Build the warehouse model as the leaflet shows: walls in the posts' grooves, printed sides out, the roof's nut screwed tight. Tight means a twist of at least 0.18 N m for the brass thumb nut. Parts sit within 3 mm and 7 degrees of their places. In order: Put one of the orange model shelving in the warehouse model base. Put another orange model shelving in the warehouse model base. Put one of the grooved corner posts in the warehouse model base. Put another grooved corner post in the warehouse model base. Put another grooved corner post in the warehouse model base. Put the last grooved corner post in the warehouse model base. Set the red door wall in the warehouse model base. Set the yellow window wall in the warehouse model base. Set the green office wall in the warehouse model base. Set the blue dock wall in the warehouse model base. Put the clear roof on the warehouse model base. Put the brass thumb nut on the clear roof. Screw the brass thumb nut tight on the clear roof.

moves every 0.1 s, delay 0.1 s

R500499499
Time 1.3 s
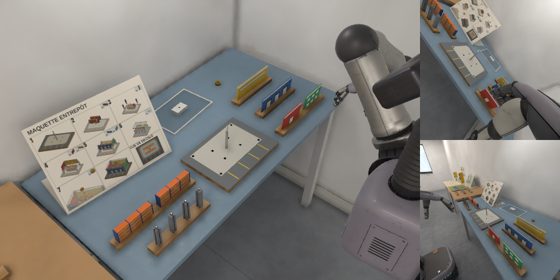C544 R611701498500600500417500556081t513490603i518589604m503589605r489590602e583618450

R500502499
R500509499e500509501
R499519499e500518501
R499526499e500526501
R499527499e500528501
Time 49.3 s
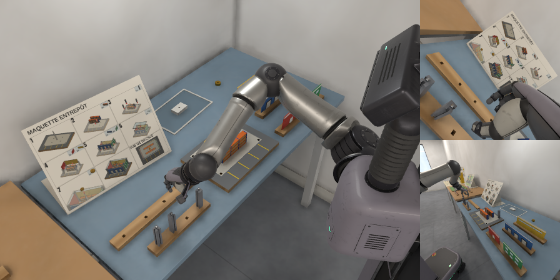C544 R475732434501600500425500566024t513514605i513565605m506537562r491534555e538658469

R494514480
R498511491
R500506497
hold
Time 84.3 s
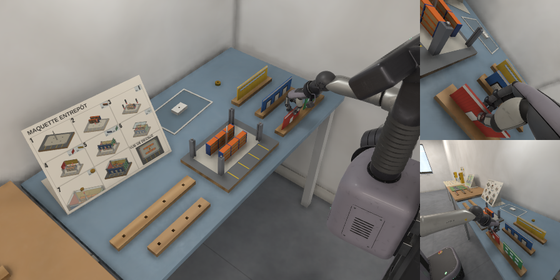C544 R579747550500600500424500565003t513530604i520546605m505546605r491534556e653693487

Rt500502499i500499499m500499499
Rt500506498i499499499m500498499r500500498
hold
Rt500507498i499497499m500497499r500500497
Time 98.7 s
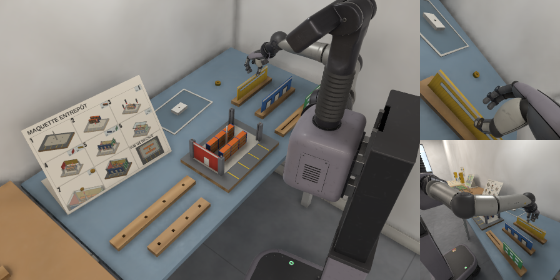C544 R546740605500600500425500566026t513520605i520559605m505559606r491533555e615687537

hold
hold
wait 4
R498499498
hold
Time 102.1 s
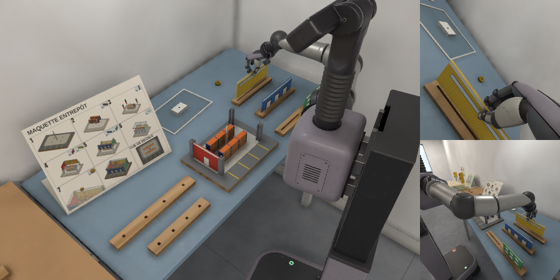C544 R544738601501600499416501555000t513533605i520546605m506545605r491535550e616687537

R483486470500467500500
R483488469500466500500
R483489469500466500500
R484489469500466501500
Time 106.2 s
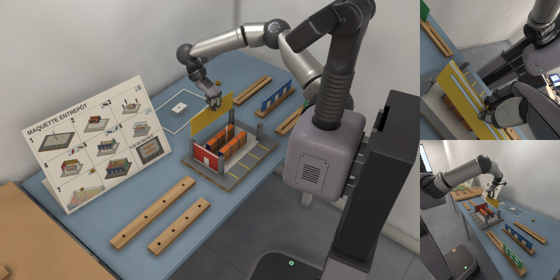C544 R504721526499600500578500438000t513533605i520546605m506545605r491535550e553656531

R501504499
R500505499
R500504498
hold
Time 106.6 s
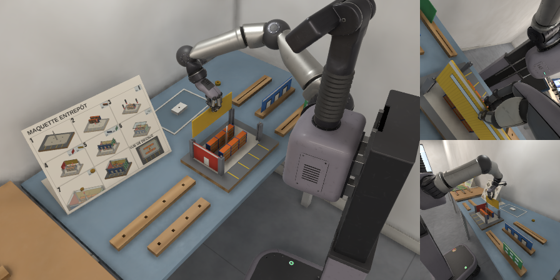C544 R504723526499600500581501441000t513533605i520546605m506545605r491535550e552656531

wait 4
R501499499
hold
hold
hold
R500498500
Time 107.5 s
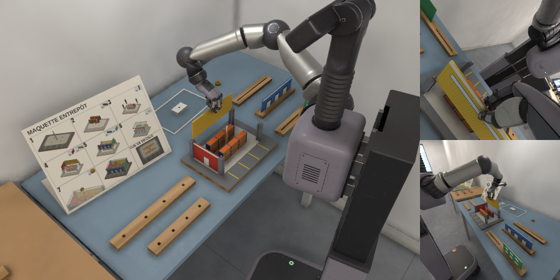C544 R504724526499600500581501441000t513533605i520546605m506545605r491535550e552656531

hold
R500499500500499500500
R500501499e500505502
R501502499
R501502499
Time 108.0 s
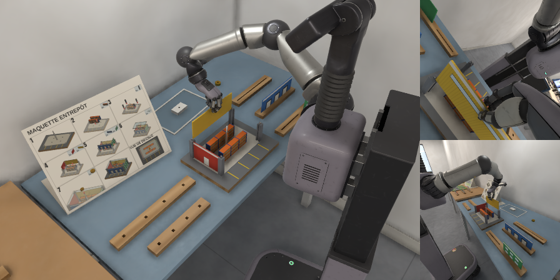C544 R504724527499600500581501442000t513533605i520546605m506545605r491535550e552658532

R501502499t501508498i500498500
hold
R500502499
R500502499
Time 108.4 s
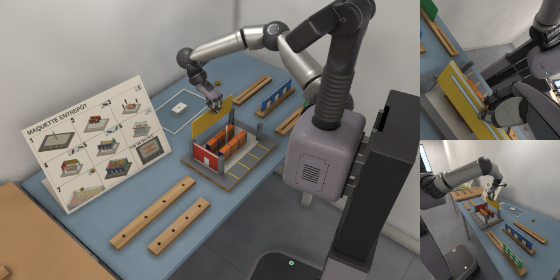C544 R504725527499600500581501442000t513533605i520547606m506545606r491535550e552658532

hold
hold
hold
R500496499
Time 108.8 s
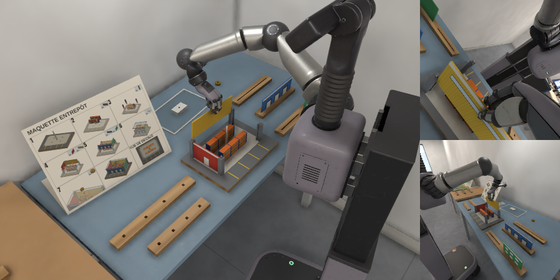C544 R504725527499600500581501442000t513533605i520547606m506545606r491535550e552658532

R500493498
R500492498
R500494498
R500496499
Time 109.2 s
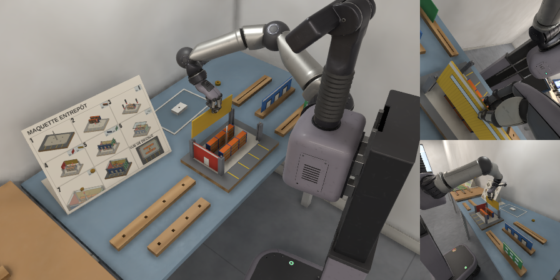C544 R504724527499600500581501442000t513533605i520547606m506545606r491535550e552658532

hold
hold
hold
R500499498501499497500
R500499498502498496500
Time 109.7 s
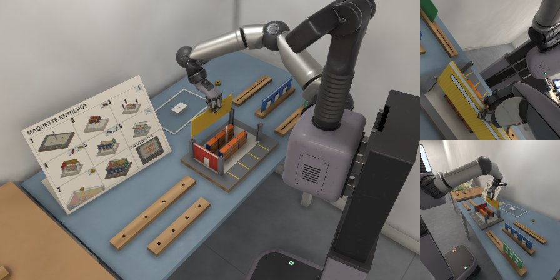C544 R504723527499600500581501442000t513533605i520547606m506545606r491535550e552657532

R500499498502498496500
hold
hold
Rt499507497i499496499m499496499
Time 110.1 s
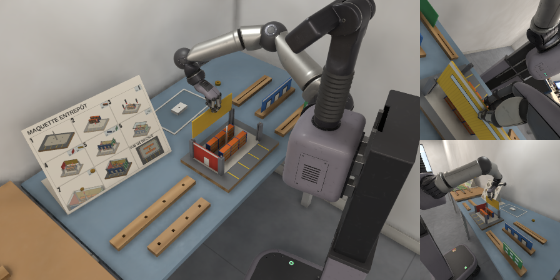C544 R504723526503600501582499443000t513533605i520547606m506545606r491535550e550658530

hold
hold
hold
R500499498500499499500
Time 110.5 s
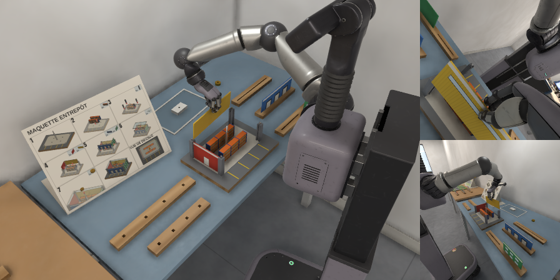C544 R504723527503600502582499443000t512533605i520546606m505545606r491535550e550658530

hold
R500500498
R500501498
R500502499
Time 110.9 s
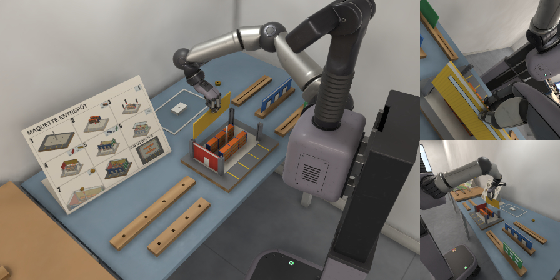C544 R504723526504600501583498444000t512533605i520546606m505545606r491535550e550658530

R500502499
R500502499
R500502498
R500502498
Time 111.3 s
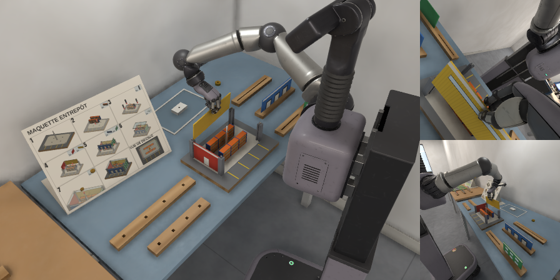C544 R504724526504600501583498444000t512533605i520546606m505545606r491535550e549658530

hold
R500500499
hold
hold
hold
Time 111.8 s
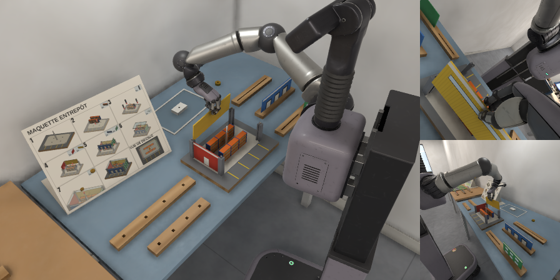C544 R504725526504600501583498444000t512533605i520546606m505545606r491535550e549659530

R501497499
R501494499
R501493499
R501493499
hold
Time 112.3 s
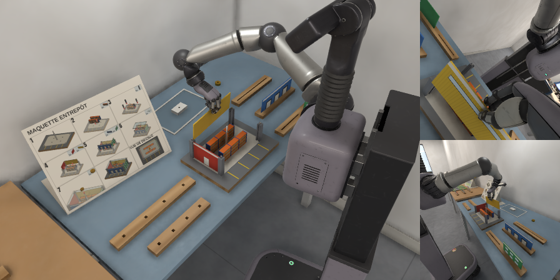C544 R504724526504600501583498444000t512533605i520546606m505545606r491535550e549658530

R500497498
hold
hold
hold
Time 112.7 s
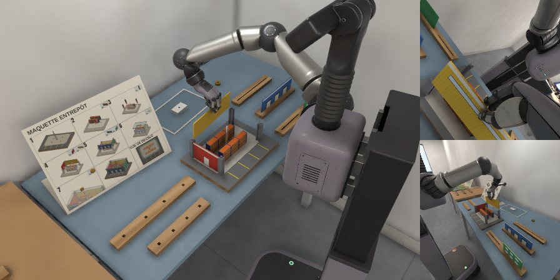C544 R504723526504600501583498444000t512533605i520546606m505545606r491535550e550658530

R500499500496503498500
R500499501493506496500t501507498
R500499501493506496500
hold
R501499499499501499500
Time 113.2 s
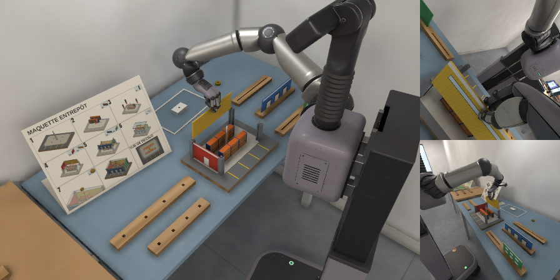C544 R504723527507600495580492440000t513533605i520546606m505545606r491535550e549660530

hold
hold
hold
R500500499500499500500
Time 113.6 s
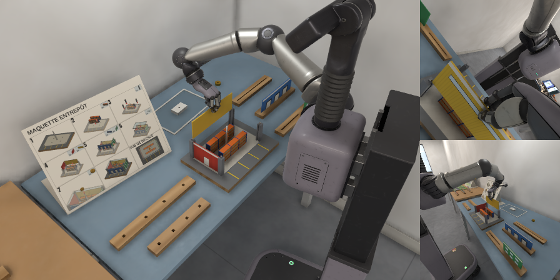C544 R504723527508600494579490440000t513533605i520546606m505545606r491535550e548660530

hold
R500500499
hold
hold
R501500499
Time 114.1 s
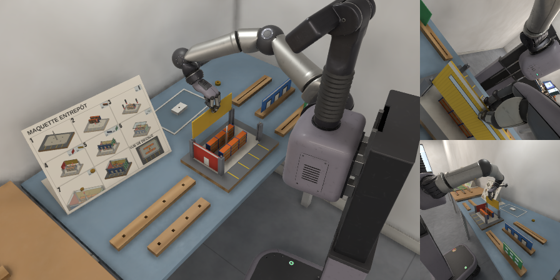C544 R504723527508600494580490440000t513533605i520546606m505545606r491535550e548660530

R501501499
R501502499
hold
R500501499
R500502498
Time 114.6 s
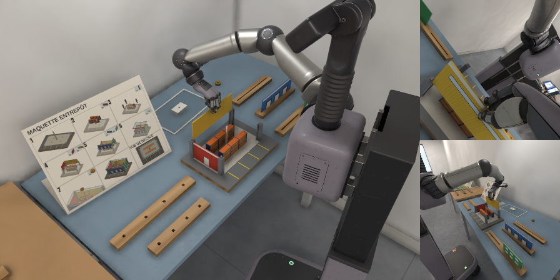C544 R504724527508600494580490440000t513533605i520546606m505545606r491535550e548661530

R500502498
hold
R500500499
hold
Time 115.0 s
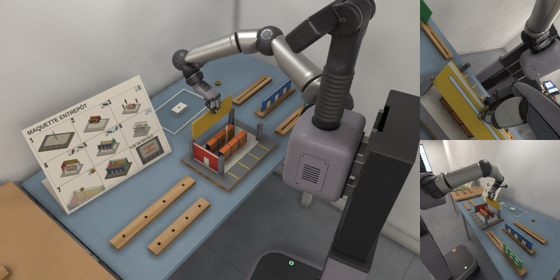C544 R504725527508600494580490440000t513533605i520546606m505545606r491535550e548661530

hold
hold
R500508498
R500517498
R500528498
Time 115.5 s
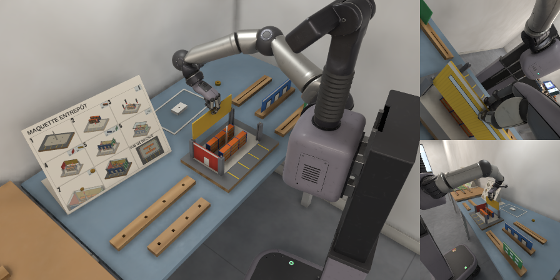C544 R504726527508600494580490440000t513533605i520546606m505545606r491535550e548661530

R500533499
R501535499
R501532499
R501525499
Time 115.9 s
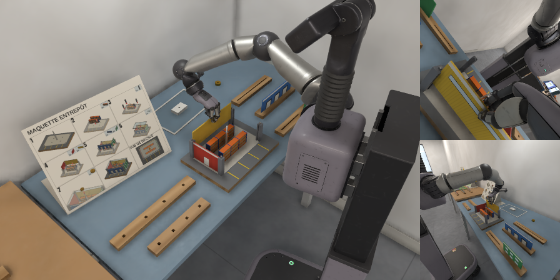C544 R504736527508599494580490440000t513533605i520546606m505545606r491535550e545666530

R501518499
R501510499
hold
hold
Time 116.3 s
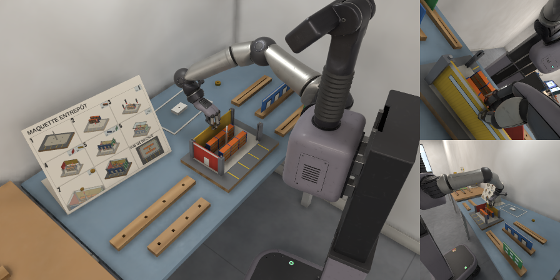C544 R504744527508600494580490440000t513533605i520546606m505545606r491535550e544670530

hold
Rt500505499i500498499m500497499
R500498499t500502500i500499500m500499500
Rt500499500i500501500m500501500
R500497499t500498500i500502500m500502500
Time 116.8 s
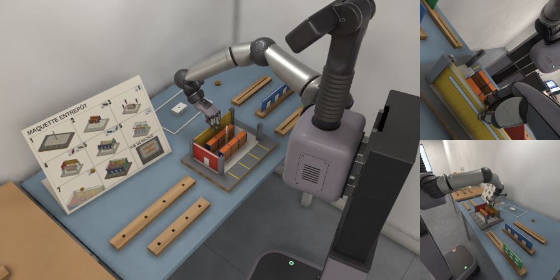C544 R504744527508600494580490440002t513532605i520547606m505545607r491535550e544670530

R500495499t500497500i500504500m500504500
R500492499t500496500i500505500m500505500
R500485499t500489499i500511499m500512499r500499503
R500478499t500491499r500499504
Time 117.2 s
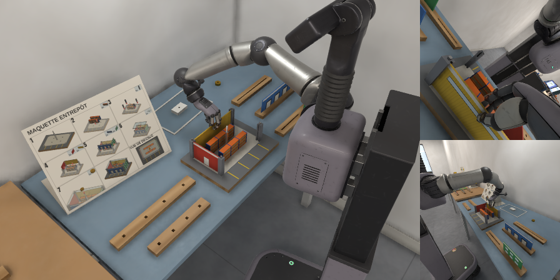C544 R504742527508600494580490440010t513528605i520551606m505550606r491535550e544670530

R500469499i500506500r500499504
R501463499m500502500r500500503
R500462499
R500466499
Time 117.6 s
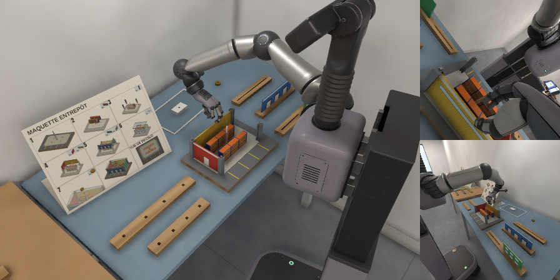C544 R504732527508600494580490440026t513520604i520559606m505559606r491534555e546665530

R500477498
hold
hold
hold
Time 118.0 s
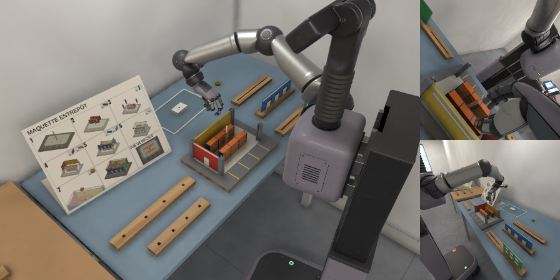C544 R504725527508600494580490440026t513520604i520559606m505559606r491534555e548661530

R500499499
hold
B496501501
B485504503
B469509506
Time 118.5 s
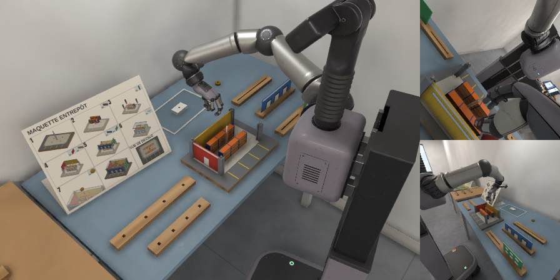C544 R504726526508599494580490440026t513520604i520559606m505559606r491534555e548661529

B456513509
B448515510
B447515511
B452513510
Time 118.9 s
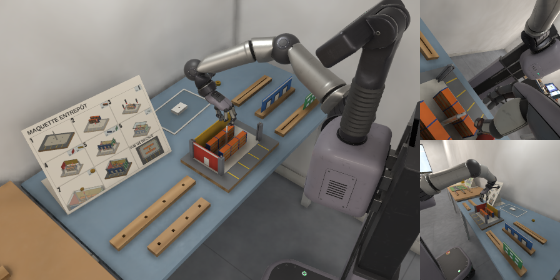C544 R516725510508600495581490443026t513520604i520559606m505559606r491534555e558660517

B464510507
B479506504
hold
hold
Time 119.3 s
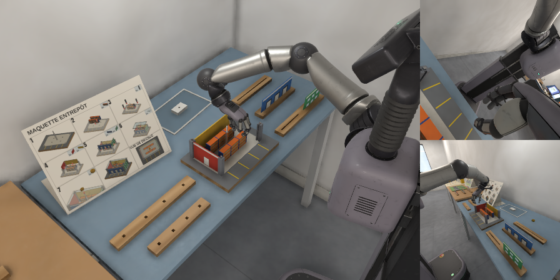C544 R525725499508600495582491444026t513520604i520559606m505559606r491534555e568661505

hold
hold
hold
hold
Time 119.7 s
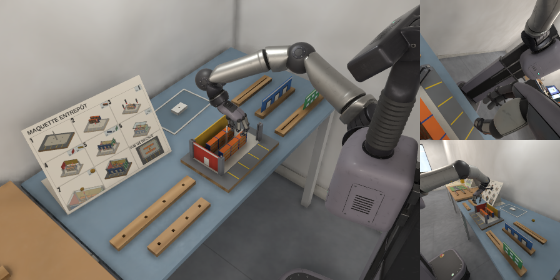C544 R524725500508600495582490444026t513520604i520559606m505559606r491534555e568661505

hold
hold
R506500504501507500500
R512500511502514500500
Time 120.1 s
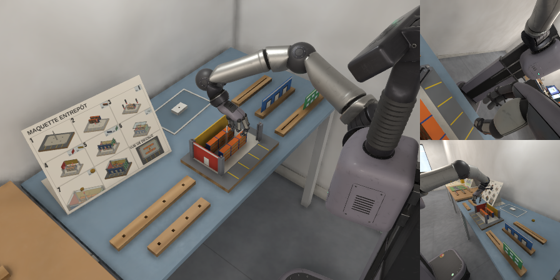C544 R524725500508600495582490444026t513520604i520559606m505559606r491534555e568661505

R520501519502523499500
R525502524503528499500
R529504526503532499500
R530504526503533499500
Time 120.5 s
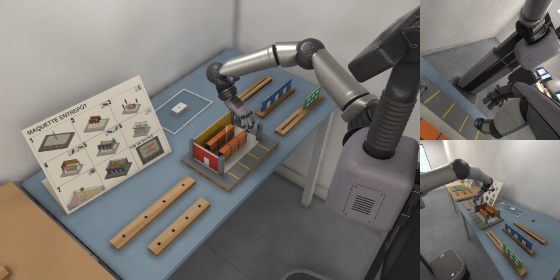C544 R531726507508600495565491425026t513520604i520559606m505559606r491534555e575660510

R530503526503534499500
R530503527503534499500
R531503528503534499500
R531503528503534500500
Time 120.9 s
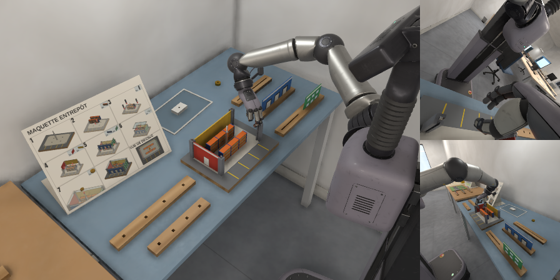C544 R541727516507600496531494405026t513520604i520559606m505559606r491534555e590660516

R530503528503534500500
R530502529503534500500
R529503529502534499500
R529503529502534499500
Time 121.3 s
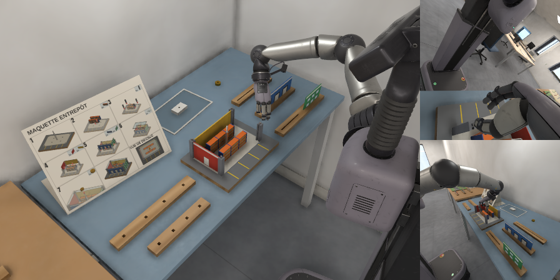C544 R552729527505600497487498401026t513520604i520559606m505559606r491534555e611664520

R528503528502534499500
R529502528503534500500
R529502527502533500500
R528503526502533500500e545558489
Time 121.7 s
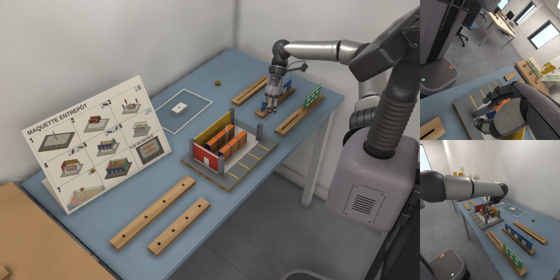C544 R560730536505600497454500411026t513520604i520559606m505559606r491534555e623670519

R528504526502533500500
R529503528502534499500
R531502530502535499500
R531503530502535499500
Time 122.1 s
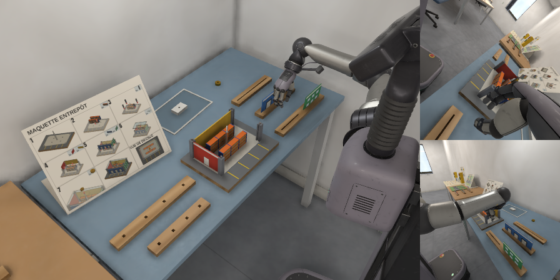C544 R570731545503600498424501435026t513520604i520559606m505559606r491534555e637689515

R531504530502535500500
R530505529502534500500
R530505528502534500500
R529505527502534500500
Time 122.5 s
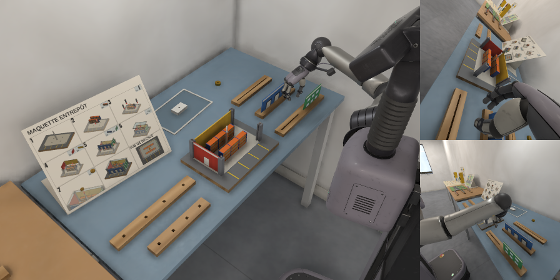C544 R580732555502600498405502470026t513520604i520559606m505559606r491534555e644699509

R529504527502534500500e512515486
R529504528501534500500e510513487
R529504528501534500500e509510489
R529504529501534500500e508507490
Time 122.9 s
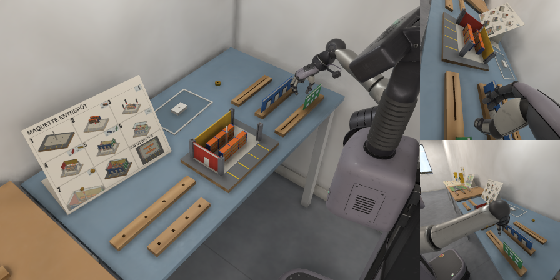C544 R590734565502600498400502509026t513520604i520559606m505559606r491534555e648704504

R528503529502534500500e507505492
R528503528502533500500e506504493
R525505526501531500500e505503494
R522507522501527500500e504503495
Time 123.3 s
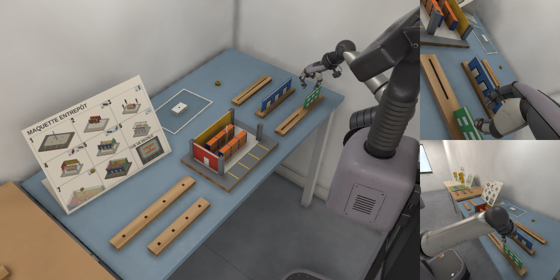C544 R599735574501600499411501546026t513520604i520559606m505559606r491534555e651706501

R516511515501519500500
R510514509501512500500
R505512503
hold
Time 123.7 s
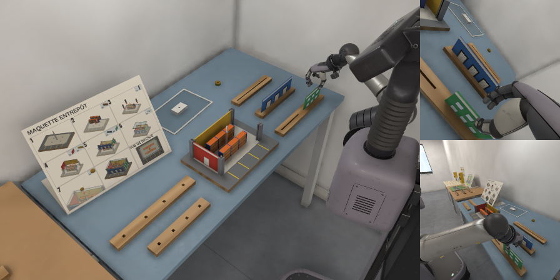C544 R605739580500600499424501564026t513520604i520559606m505559606r491534555e652707499

hold
R499500499
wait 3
R499499500
R498499500
hold
